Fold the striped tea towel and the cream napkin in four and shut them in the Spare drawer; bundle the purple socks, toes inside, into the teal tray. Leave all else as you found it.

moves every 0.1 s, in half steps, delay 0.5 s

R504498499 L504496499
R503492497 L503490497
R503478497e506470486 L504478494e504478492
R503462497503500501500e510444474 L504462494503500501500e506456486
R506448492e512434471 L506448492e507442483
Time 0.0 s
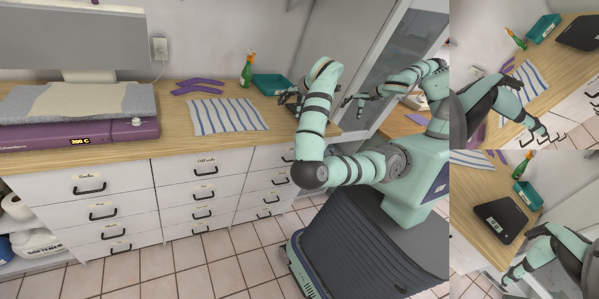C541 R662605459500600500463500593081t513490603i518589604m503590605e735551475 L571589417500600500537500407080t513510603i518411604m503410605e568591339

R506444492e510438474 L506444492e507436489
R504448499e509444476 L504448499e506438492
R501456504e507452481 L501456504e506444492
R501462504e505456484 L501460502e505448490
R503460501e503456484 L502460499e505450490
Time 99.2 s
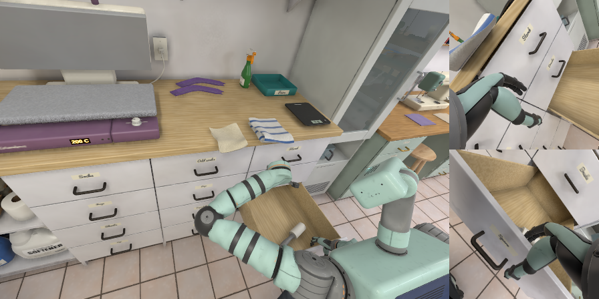C541 R645743354505599489458512590067t513499605i517576605m503580605e725708332 L569665395501599513489513401063t513498605i518422606m503423605e505645325

R467470588530496516500e503478589 L471484495525490500500
R473466584533496517500e510472583 L469484495525488500500
R474460576533496519500e513470574 L471484495526488502500
R476458569533498519500e512470563 L473482494528490502500
R477456566533498519500e512470557 L473482494527490500500
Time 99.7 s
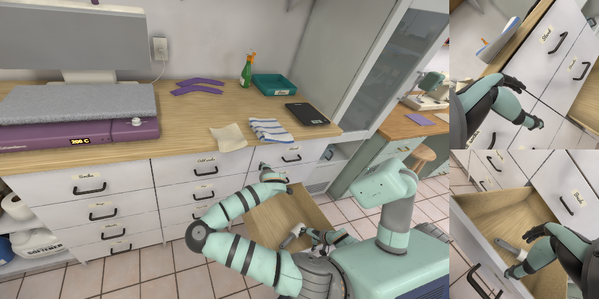C541 R627730363501600497455503589068t513499605i518579606m503580605e705714340 L559661394498593536498536407068t513501605i518420606m503421605e500645313

R478454562533496519500e510470551 L473482496525490500500
R476452556533496519500e506472544 L476482497526490502500
R474448550533498519500e498476539 L478480497526490502500
R470436543533500517500e482482535 L475478495526490502500e501530483
R463424535530502516500e464488533 L475476495527492504500e501532483
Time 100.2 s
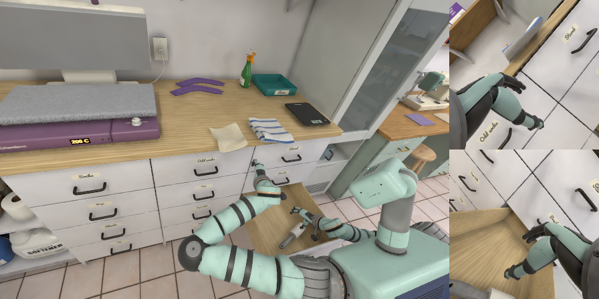C541 R618720386486595526454470584068t513499605i518579606m503580605e706707358 L551657394493582557506558419068t513501605i518420606m503421605e498645302

R459412522526504515500e450494527 L476474497527492504500e501524483
R457404512523504514500e438494524 L476470497527494506500
R456402506523506512500e432492524 L479468499527494506500
R455402504523506512500e428488525 L481468500527494506500
R455400504525504511500e431482526 L484468501527494506500
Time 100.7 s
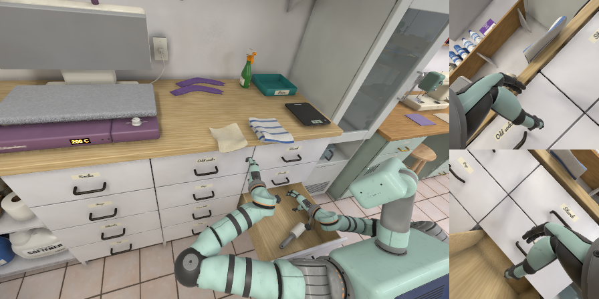C541 R609705401471580553461440569068t513499605i518579606m503580605e703702368 L543651393486566574512575435068t513501605i518420606m503420605e497649295

R457400503525504511500e433476526 L485468500528494508500
R462400506525506513500e435468527 L485466500528494508500
R466398505525508513500e438462528 L484468503525494507500
R469398508527510512500e440456528 L486474515520496504500
R471398509531512511500e446452528 L488482527514498504500
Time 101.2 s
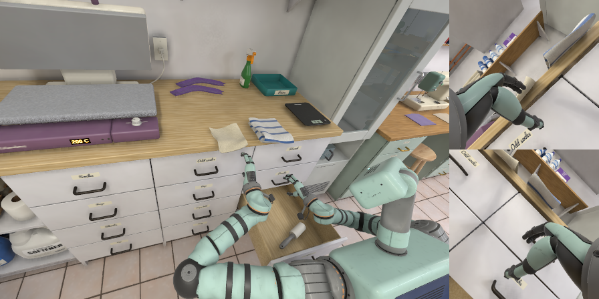C541 R596679404465563570472422556068t513499605i518579606m503580605e683699374 L537643394478544587510590457068t513501605i518420606m503420605e498654292

R476396510531514511500e450446529 L489488537507500502500
R477402514529514512500e456444527 L489492544
R478432530521508508500 L487496546
R482464550512504505500 L487496546500500500500
R485484559 L489492545
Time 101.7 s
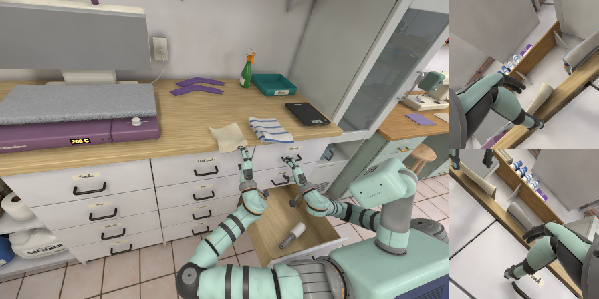C541 R586651407466540585485408537068t513499605i518579606m503580605e666689381 L532635397472523593507597478068t513501605i518420606m503420605e499661294

R484492562e507470521 L492488540
R485492559e504468520 L495478523
R487488552e501472516 L499468509497500499500
R493480530497498499500e497478511 L500468500
R501476510496498499500e497484505 L501474497
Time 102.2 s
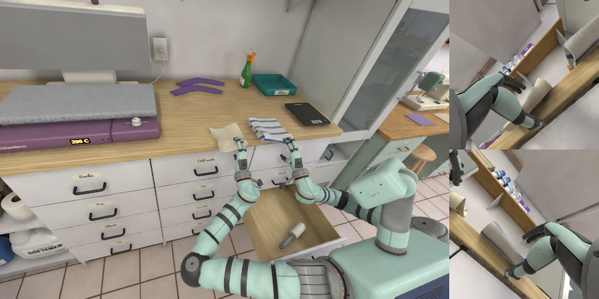C541 R579632416472521594494402520068t513499605i518579606m503580605e659677387 L528635410472521594506598480068t513501605i518420606m503420605e501663304

R504484501 L501482497
hold
R502498499
hold
L504496499
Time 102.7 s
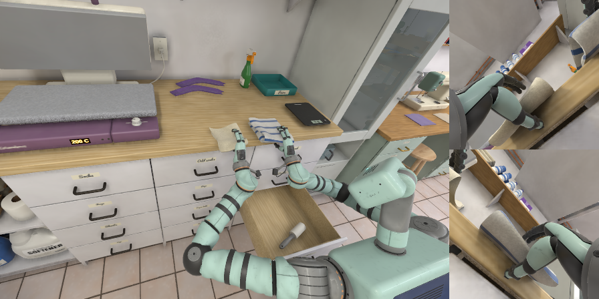C541 R575629429472521594494402520068t513499605i518579606m503580605e658670391 L526629414472522593507598479068t513501605i518420606m503420605e501660308

hold
hold
R504496499
hold
hold
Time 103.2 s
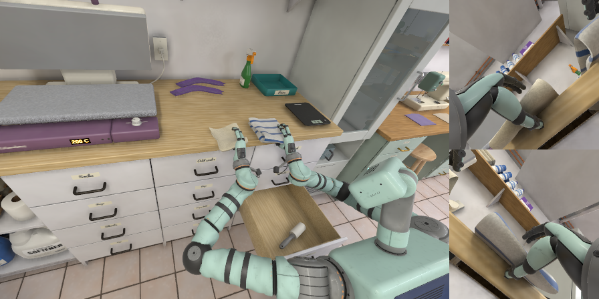C541 R575628429471522593494402521068t513499605i518579606m503580605e658670391 L526628414472522593507598479068t513501605i518420606m503420605e501659308

hold
Re513462521
Re523422539
R504496499e522406537
Re515404527
Re508400518
Re503400510 Lt500499499
R502496499497500499500e496400501
R504492499t500504500i500496500m500495500e494420496 L501492497498500501500t500495500i500503500m500505500
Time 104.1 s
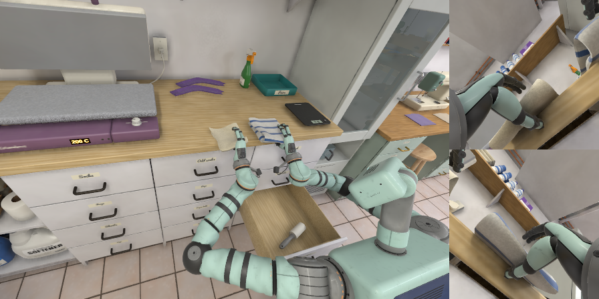C541 R576628429471522593494402521068t513499605i518579606m503580605e662656397 L526628414472522593507598479068t513501605i518420606m503421605e501660308

R504488501493500498500e496458495 L503486497496500499500t500493500
R503484501t500504500i500496500m500495500e499482498 L504482499496500499500m500505500
R502486499494500500500t500504500i500496500m500495500e497492499 L504484499496500499500t500494500i500503499m500505500
R501488497496500499500t500504500i500496500m500495500 L502486499496500499500t500494500m500505500
R503486497495500497500i500496500m500495500 L501484497496500499500t500494500i500504499m500505500
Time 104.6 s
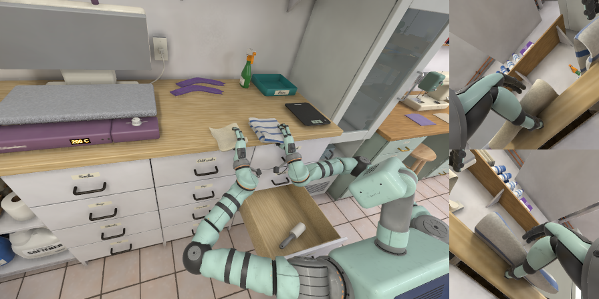C541 R576628429471521593494402520068t513499605i518579606m503580605e663631399 L526628414472522593507597479067t513500604i518420606m503421605e501659308

R503486497495500497500t500504500i500496500m500495500 L503486497496500499500i500506500m500505500
R501488497496500499500t500504500i500496500m500495500 L503486497496500499500t500495500i500507500m500505500
R502492499496500499500i500496500m500495500 L502490499496500499500i500506500m500505500
R501496502496500499500t500504500i500496500m500495500 L501496504496500499500t500496500i500505500m500505500
R500500506496500499500t500504500i500495500m500495500 L501500508496500499500t500497500i500505500m500505500
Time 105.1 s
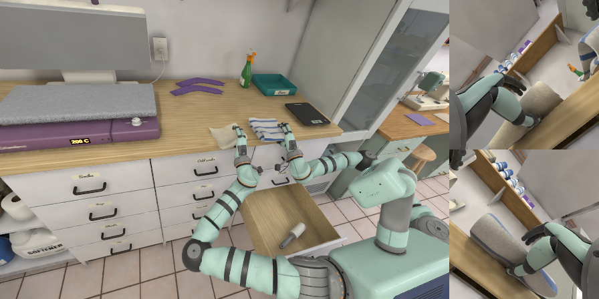C541 R576625429472526592492404525055t513505605i517572606m503571605e663627399 L526625415472527592508596474052t513492604i518426605m504429605e500655308

R499502511496500499500t500504500i500495500m500495500 L499502511495500497500t500497500i500504500m500505500
R498502513496500499500t500504500i500494500m500495500 L497502511t500497500i500504500m500505500
R498502513496500499500t500504500i500494500m500495500 L498502513496500499500t500497500i500504500m500505500e502496512
R499502511497500499500t500505500i500494500m500495500 L499500511t500496500i500504500m500505500
R501500508t500505500i500494500m500495500 L500500506i500504500m500505500
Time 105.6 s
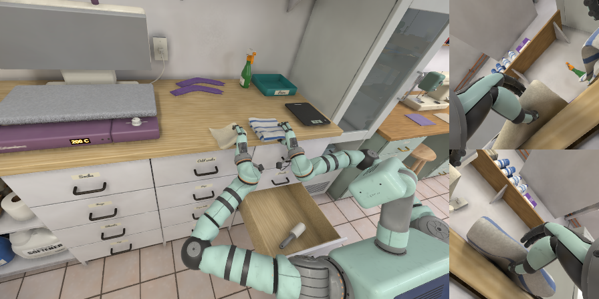C541 R575624430472531591491405530043t513509605i517567606m503564605e663626398 L526624415472531591508595470038t513486604i518434605m504436605e500653309

R501500504t500505500i500494500m500495500e497496499 L501502502t500496500i500504500m500505500
R503502497t500505500i500494500m500495500 L502502499i500504500m500505500
R503502495t500506500i500494500m500495500 L503502497t500496500i500503500m500505500
R503502497t500506500i500494500m500494500 L503502497t500496500i500504500m500505500
R503502497t500506500i500494500m500494500 L503502497t500496500m500505500
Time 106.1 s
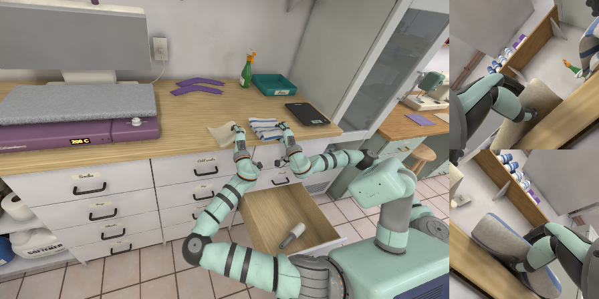C541 R574626434473534590490406533030t513515605i517558606m503557605e663626398 L525625419473534590510594467027t513481604i517440605m504444605e500652311

R503502497t500506500i500493500m500494500 L503500495t500496500i500504500m500505500
R503502497t500507499i500492499m500494499 L503500495t499496500i500504500m500505500
R503502497t500508499i500491498m500493499 L501502497t499496500i500504500m500505500
R504492492496500499500t500504499i500491498m500493499 L503492495495500497500t500496500i500504500m500505500
R506474487486500496500i500496499m500492499 L505472488486500496500t500496500i500504500m500505500
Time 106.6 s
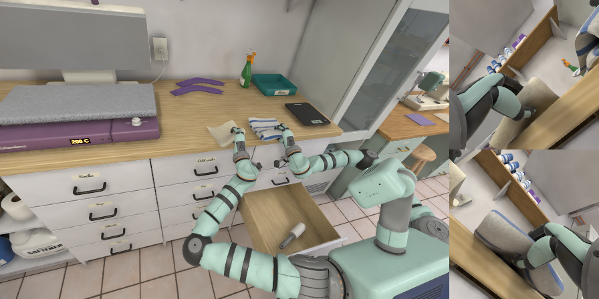C541 R574627434473534590490406533015t513522605i517550606m503549606e663626398 L525627419473534590510594467015t513477604i517446605m504451605e500653311

R508454480477500493500t501514497i499492497m501495497e504466494 L508450480477500495500t500495500i500504500m500505499
R510438472470500491500t502529490i498483493m501492494e503454491 L512436471470500491500t500495500i500504500m500504499
R512436467465500490500t504541481i497475486m501488491e501456489 L512436465465500490500t500494500i500505500
R514446464463500491500t505542479i497473485m501486491e496462489 L512446465463500491500t500498500i500505500
R513452462465500490500i497475485e494464487 L513452462463500489500t500498499i500506499
